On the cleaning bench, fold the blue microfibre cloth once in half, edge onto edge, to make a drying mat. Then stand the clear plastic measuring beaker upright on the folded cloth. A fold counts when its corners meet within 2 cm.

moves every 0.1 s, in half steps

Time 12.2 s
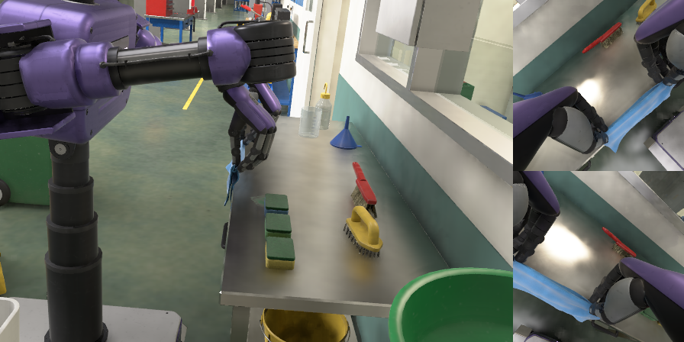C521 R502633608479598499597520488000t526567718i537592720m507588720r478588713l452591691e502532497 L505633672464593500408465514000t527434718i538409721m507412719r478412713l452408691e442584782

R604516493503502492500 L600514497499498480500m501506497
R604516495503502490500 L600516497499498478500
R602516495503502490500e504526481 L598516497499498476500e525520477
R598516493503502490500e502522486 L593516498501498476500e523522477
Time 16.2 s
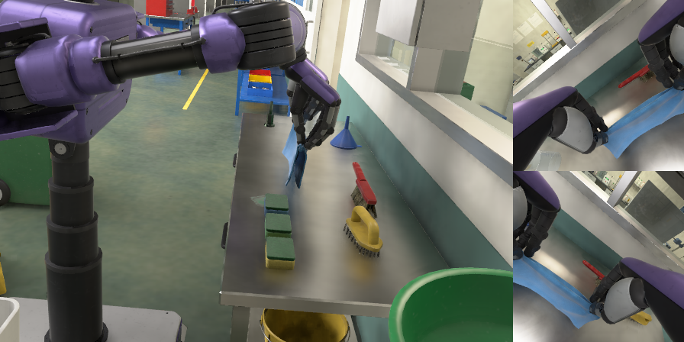C521 R548609607492600498600508498000t526570718i537593721m507589720r478588713l452591691e499523488 L550609671492600498400492502000t527433718i539409721m507412719r478412713l452408691e460572772

R532460500500498470500 L534460500500500468500
R536468497500500472500 L536466497500500472500e503520494
R532474498501500476500 L532472498501500476500e507524491
R526480499502500482500 L526480499501500480500
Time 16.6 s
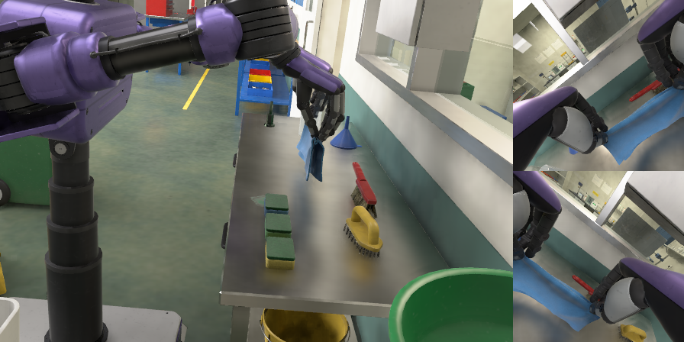C521 R557602607514599500599486499000t527570717i537593721m507589720r478588713l452591691e497519487 L559602671513599500401513502000t527433718i539409721m507412719r478412713l452408691e458574773

R520484497500500486500e500502502 L520484499500500484500
L512490500499500490500
R500496500
hold
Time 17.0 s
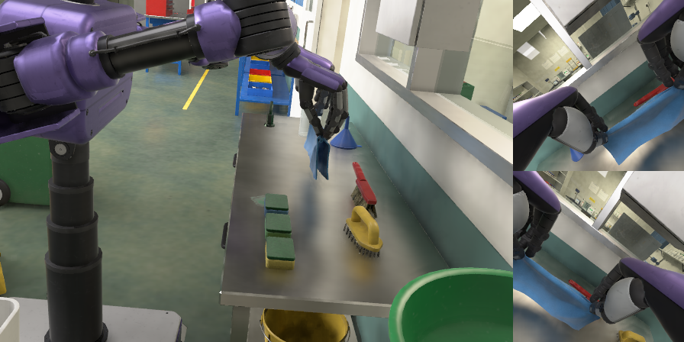C521 R560601607518598500598482499000t527570717i537593721m507589720r478588713l452591691e497517487 L562601671518598500402518502000t527433718i539409721m507412719r478412713l452408691e457575774

hold
hold
hold
L496498499
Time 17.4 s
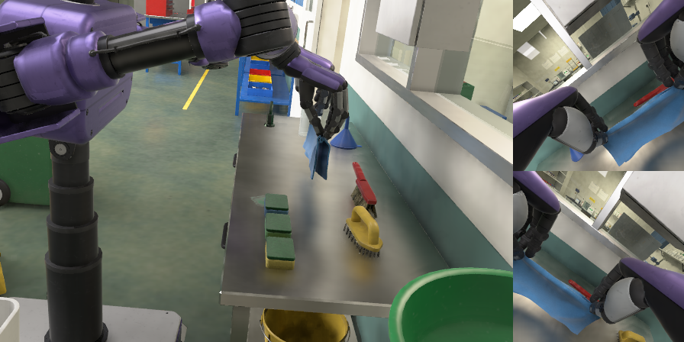C521 R560601607518598500598482499000t527570717i537593721m507589720r478588713l452591691e497517487 L562601671518598499402518502000t527433718i539409721m507412719r478412713l452408691e457575774

R496496499 L494496499
hold
R496496501
L498498500
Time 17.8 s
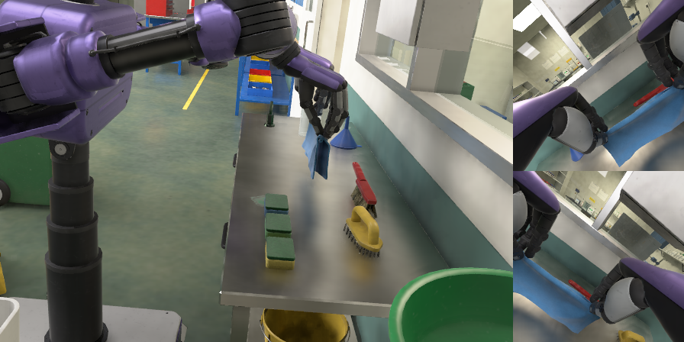C521 R560600607518598500598482499000t527570717i537593721m507589720r478588713l452591691e497517486 L561600671519598499402519502000t527433718i539409721m507412719r478412713l452408691e457575774

hold
hold
hold
hold
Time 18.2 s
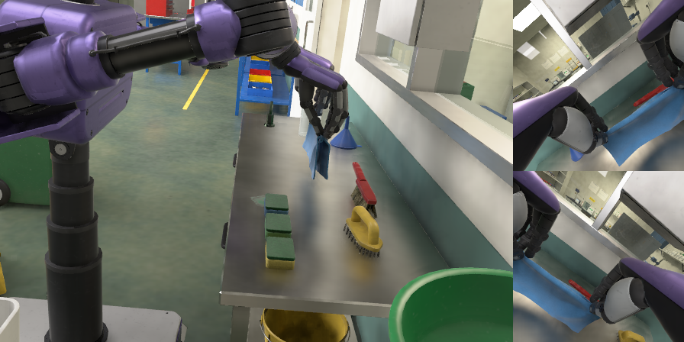C521 R560600607518598500598482499000t527570717i537593721m507589720r478588713l452591691e497517487 L561601671518598499402518502000t527433718i539409721m507412719r478412713l452408691e457575774

hold
hold
hold
hold
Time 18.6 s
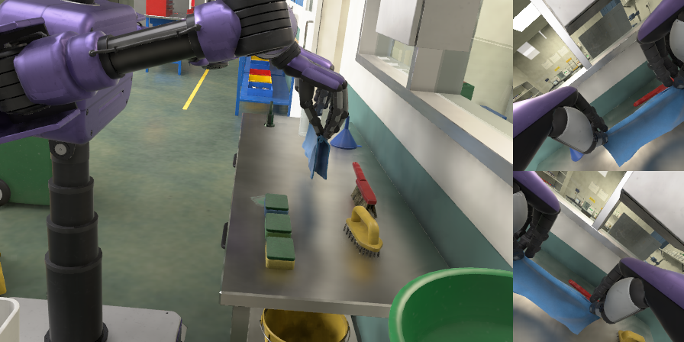C521 R560600607518598500598482499000t527570717i537593721m507589720r478588713l452591691e497517487 L561601671518598499402518502000t527433718i539409721m507412719r478412713l452408691e457575774

hold
hold
hold
hold
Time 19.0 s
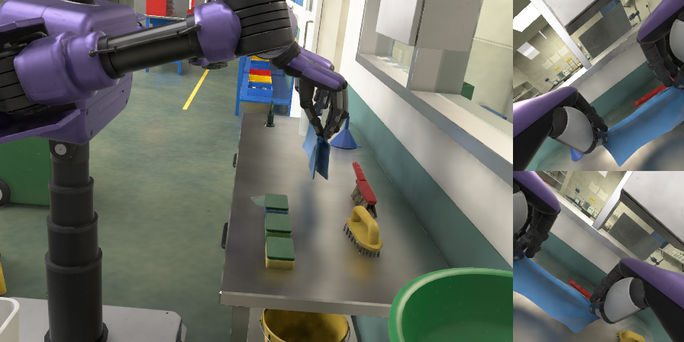C521 R560600607518598500598482499000t527570717i537593721m507589720r478588713l452591691e497517487 L561601671518598499402518502000t527433718i539409721m507412719r478412713l452408691e457575774

hold
hold
hold
hold
hold
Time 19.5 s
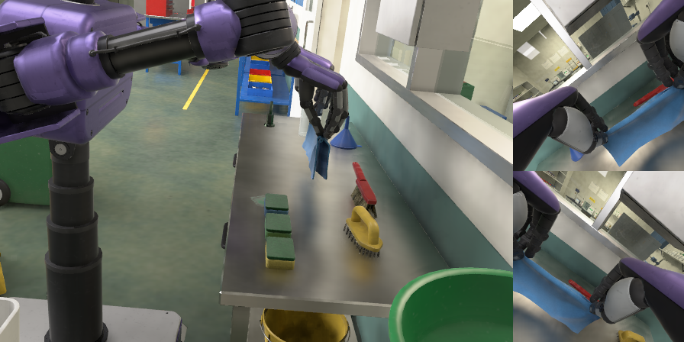C521 R560600607518598500598482499000t527570717i537593721m507589720r478588713l452591691e497517487 L561601671518598499402518502000t527433718i539409721m507412719r478412713l452408691e457575774

hold
hold
hold
hold
hold
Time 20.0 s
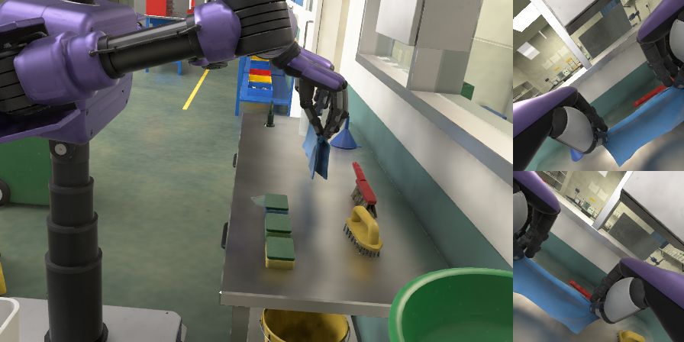C521 R560600607518598500598482499000t527570717i537593721m507589720r478588713l452591691e497517487 L561601671518598499402518502000t527433718i539409721m507412719r478412713l452408691e457575774

hold
R480498501501500508500 L482498500501500508500
R462498501501500520500 L464498501500500516500
R450498500500500528500 L448496501501500524500
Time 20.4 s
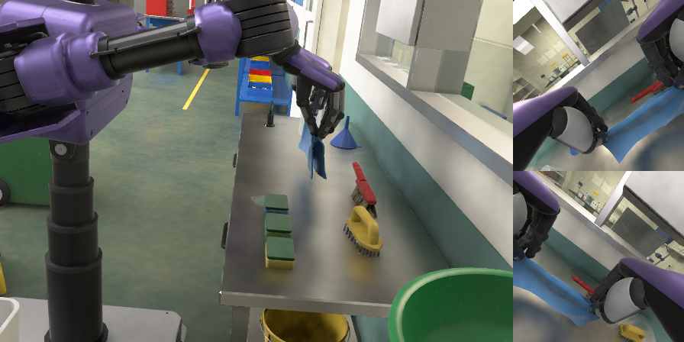C521 R554601607508600500600492498000t527570717i537593721m507589720r478588713l452591691e497517486 L556601671511599499401511502000t527433718i539409721m507412719r478412713l452408691e457574774

R442498501500500534500 L440496502502500528500
R438500502501500536500e508524503 L436498502502500532500
R438502502501500536500i498483494e509524505 L434500503502500534500
R436502502501500538500e511530509 L434498501502500534500
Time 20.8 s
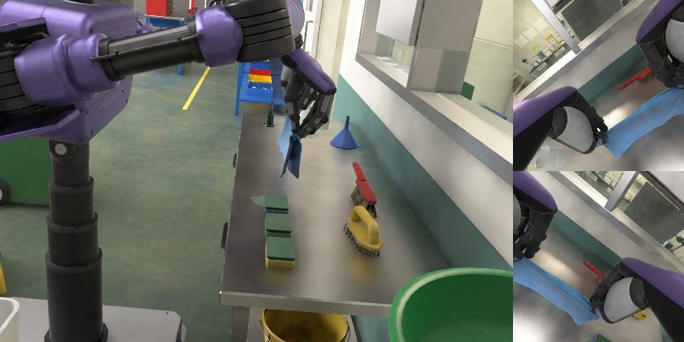C521 R540601607483598501598517498000t527572717i537588719m507589720r478588713l452591691e498519486 L541601672489599499401489501000t527433718i539409721m507412719r478412713l452408691e459571773

R436502502501500538500e513536510 L434500501504502534500e529486478
R436504502501500538500e514540512 L434500501504502534500e524468483
R436506502501498538500e514544514 L434500503503500536500e517452490
R436502504501498538500e514544514 L436498502502500534500e513446492
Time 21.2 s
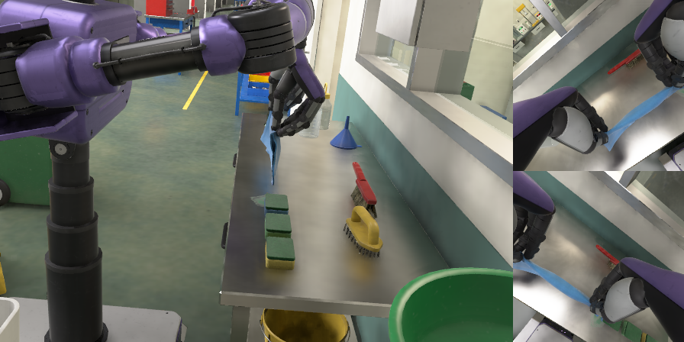C521 R524602608456590502590544499000t526572717i537590720m507589720r478588713l452591691e499524486 L525602672466594501406466501000t527433718i538409721m507412719r478412713l452408691e461563772

R438504502501498536500 L440500502502502530500e507450495
R446504503500500532500 L448498501501502526500e507454493
R452504502500500528500 L456500502501500522500e507466493
R462504503501498522500 L466498502500500516500
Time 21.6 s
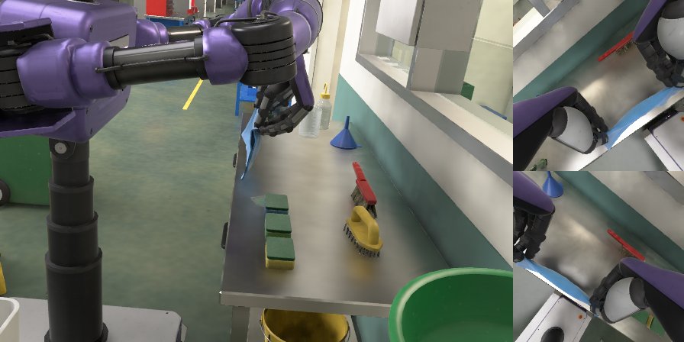C521 R512602608438578502578562499000t526572717i537590720m507588720r478588713l452591691e501530488 L514602672450586501414450501000t527433718i538409721m507412718r478412713l452408691e459553773

R470504500500498516500 L472500502500500512500
R484500500499500510500 L484498500501500508500
R492498501 L492498499501500504500
hold
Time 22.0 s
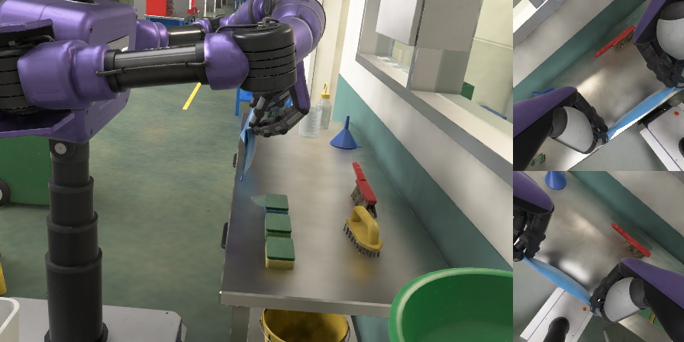C521 R509602608433574502574567499000t526573717i537590720m507588720r478588713l452591691e502533488 L511602672446584501416446501000t527433718i538409721m507412718r478412713l452408691e459553773

hold
hold
hold
hold
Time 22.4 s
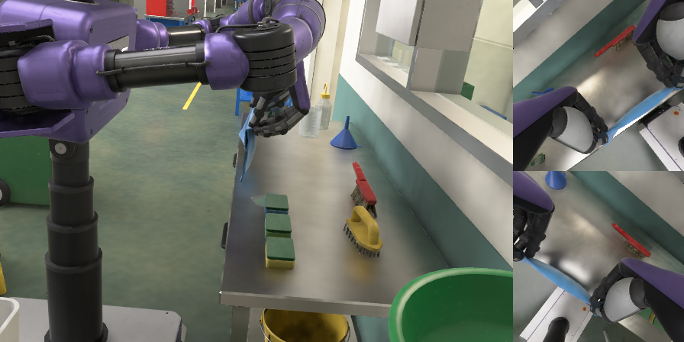C521 R509602608433574502574567499000t526573717i537590720m507588720r478588713l452591691e502533488 L511602672446584501416446501000t527433718i538409721m507412718r478412713l452408691e459553773

hold
hold
hold
hold
hold
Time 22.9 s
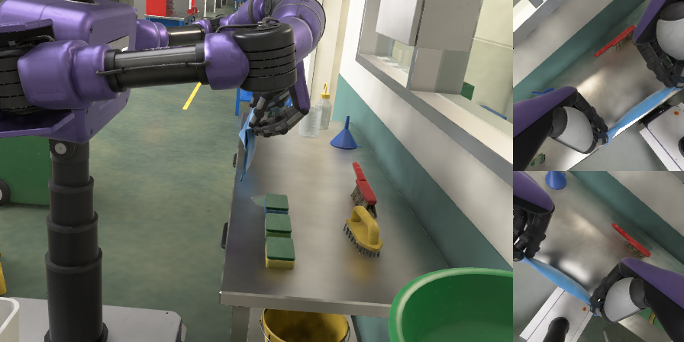C521 R509602608433574502574567499000t526573717i537590720m507588720r478588713l452591691e502533488 L511602672446584501416446501000t527433718i538409721m507412718r478412713l452408691e459553773

hold
hold
hold
hold
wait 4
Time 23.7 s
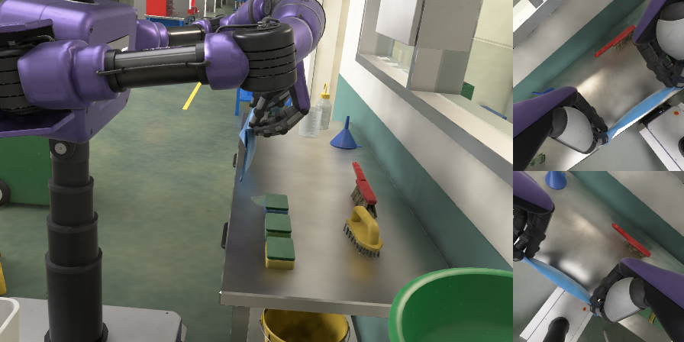C521 R509602608433574502574567499000t526573717i537590720m507588720r478588713l452591691e502533488 L511602672446584501416446501000t527433718i538409721m507412718r478412713l452408691e459553773

hold
hold
hold
hold
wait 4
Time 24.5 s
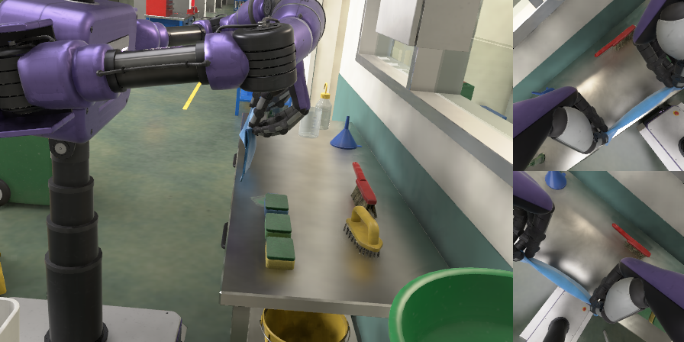C521 R509602608433574502574567499000t526573717i537590720m507588720r478588713l452591691e502533488 L511602672446584501416446501000t527433718i538409721m507412718r478412713l452408691e459553773

hold
hold
hold
hold
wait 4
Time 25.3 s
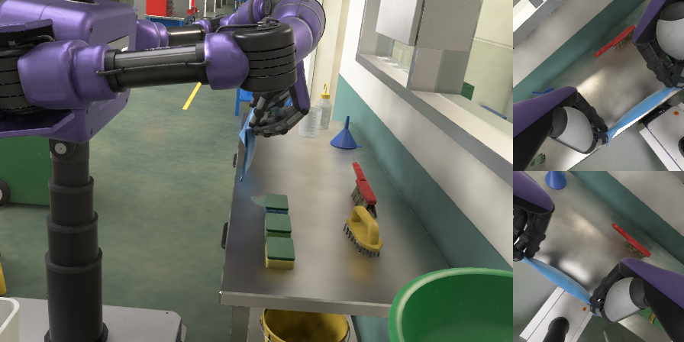C521 R509602608433574502574567499000t526573717i537590720m507588720r478588713l452591691e502533488 L511602672446584501416446501000t527433718i538409721m507412718r478412713l452408691e459553773

hold
hold
hold
hold
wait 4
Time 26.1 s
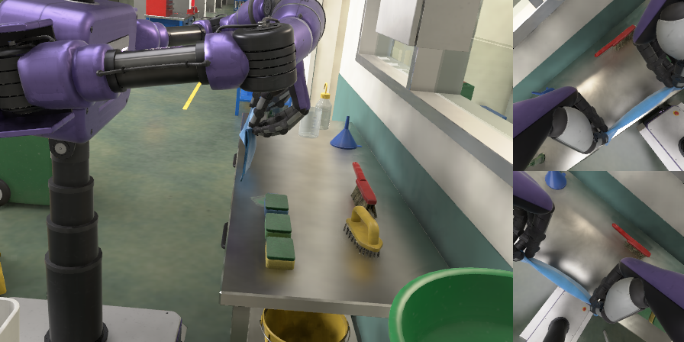C521 R509602608433574502574567499000t526573717i537590720m507588720r478588713l452591691e502533488 L511602672446584501416446501000t527433718i538409721m507412718r478412713l452408691e459553773

hold
hold
hold
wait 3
R506514499 L506512499
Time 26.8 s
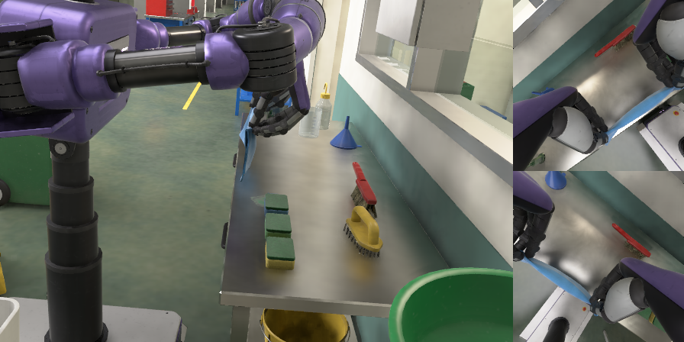C521 R509602608433574502574567499000t526573717i537590720m507588720r478588713l452591691e502533488 L511602672446584501416446501000t527433718i538409721m507412718r478412713l452408691e459553773

R516530500 L514528500
R528546498 L526542499
R538552499 L536546499
R550546498 L544544498
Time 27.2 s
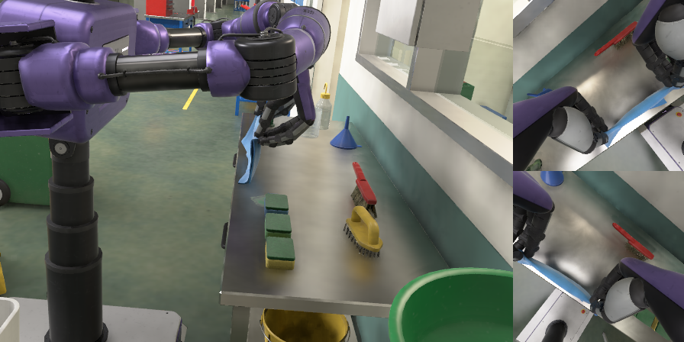C521 R514609608433574501574567499000t526573717i537590720m507588720r478588713l452591691e503538490 L515609672445584502416445501000t527433718i538409721m507412718r478412713l452408691e461556772

R560538496 L552538497
R564534498e503530524 L560534496e536514467
R564536498e503526524 L562532496
R560538496500502488500 L556532499499500492500
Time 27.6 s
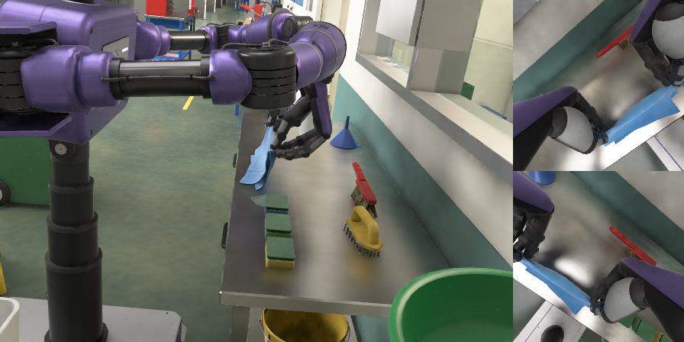C521 R529619608432573501573568499000t526573717i537590720m507588720r478588713l452591691e504544494 L529618672443582502418443502000t527433718i538409721m507412718r478412713l452408691e467559767

R556540497499502480500 L554534499500498486500
R550542498501502476500 L548540498500498482500
R548542498501502476500 L548542498499498480500
R540540497500502472500 L544542498499498480500
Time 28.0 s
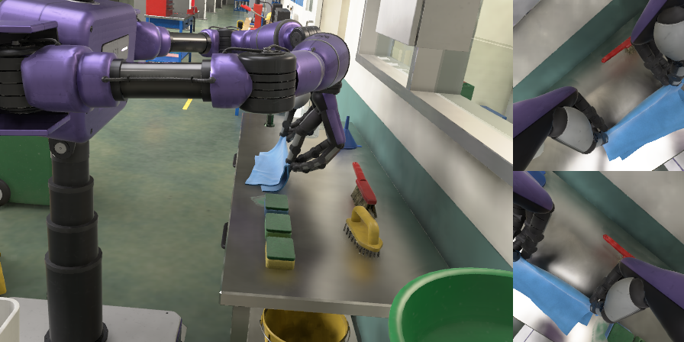C521 R541628607440580501580560499000t526573717i537590720m507588720r478588713l452591691e504546495 L540626672449586502414449502000t527433718i538409721m507412719r478412713l452408691e469563765

R530534498500502468500e501506490 L540540499499500480500
R518528498500502468500e498500486 L530536498497500480500e503524496
R514522498500502472500e498502488 L522534499498498482500
R510514501501500480500 L520522499498498482500e496518501
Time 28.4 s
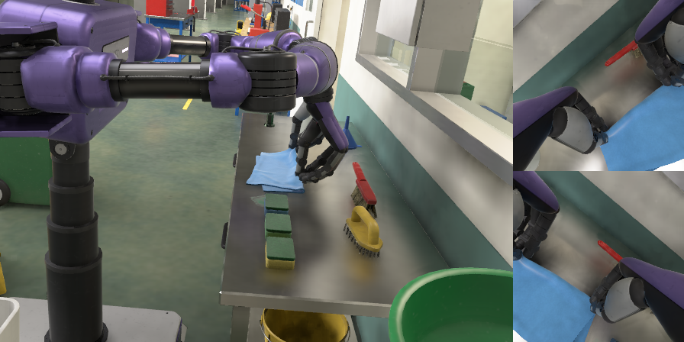C521 R549637607459591501591541499000t526573717i537590720m507584718r478588713l452591691e504544491 L550636671460592502408460502000t527433718i539409721m507412719r478412713l452408691e468566766

R506514499500500486500 L512518498498500486500e502524498
R502516498499502492500t501505499i500496498m500504500r500504500l500504500e503518508 L504516499
Re501506508 L502502500499498496500
Rt501506498
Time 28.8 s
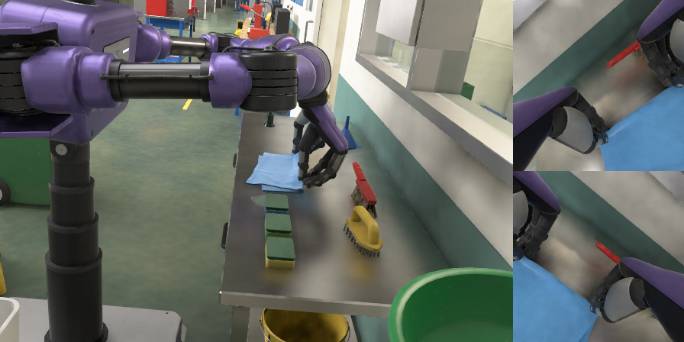C521 R551640607466594501594534498000t526573717i537592720m507588718r478591713l452594691e503544490 L553640671465594501406465502000t527433718i539409721m507412719r478412713l452408691e466568767

Rt502509497i499493497
Rt501506498i499495498
Rt500500499i500497498m500501500
Rt500498500i500498499m500502501
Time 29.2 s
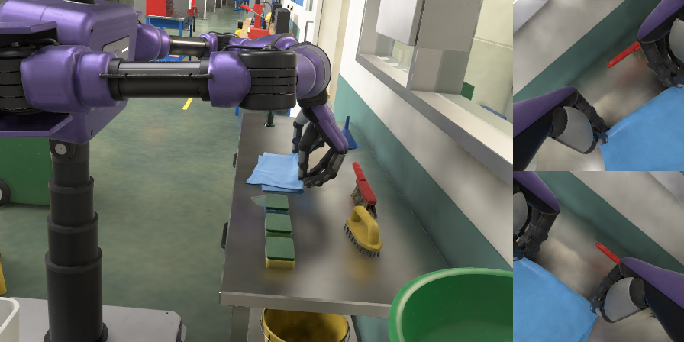C521 R551640607466594501594534498000t526573716i537592720m507589718r478592713l452595691e503544490 L552640671466594501406466501000t527433718i539409721m507412719r478412713l452408691e466568767

R496498501
R498502500m500501500
hold
hold
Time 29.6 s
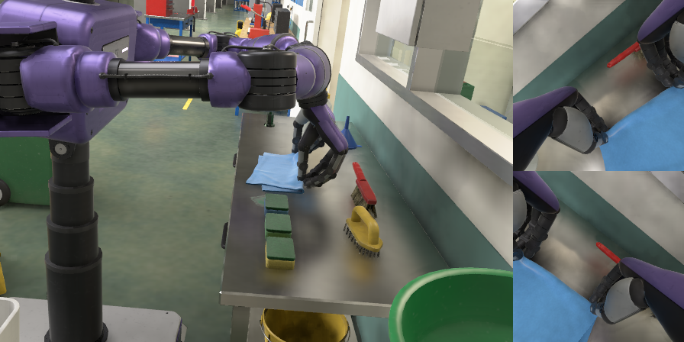C521 R551640607466594501594534498000t525571717i537592720m507590719r478592713l452595691e503544490 L552639671466594501406466501000t527433718i539409721m507412719r478412713l452408691e466568767

hold
hold
Rt501501500
hold
hold
